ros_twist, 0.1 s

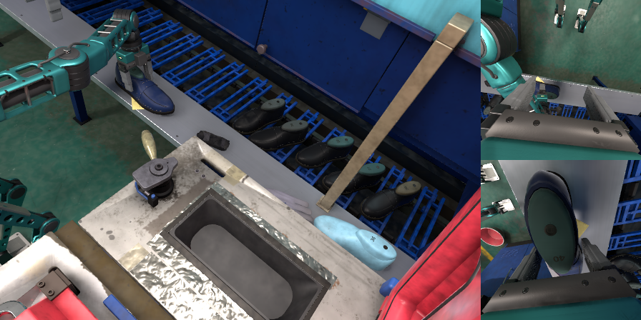R 617 -128 55, 0 -21 -98, 100 0 0, 78. L 407 -47 353, 0 0 -100, 0 100 0, 94. Camera 24 -863 860, 57 27 -78, 61 -77 18

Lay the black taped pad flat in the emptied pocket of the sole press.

right_twist: {linear: {x: 0.000, y: 0.000, z: 0.000}, angular: {x: 0.00, y: 0.00, z: 0.00}}
right_gripper: {position: 0.081}
left_twist: {linear: {x: 0.000, y: 0.000, z: 0.000}, angular: {x: 0.00, y: 0.00, z: 0.00}}
left_gripper: {position: 0.094}
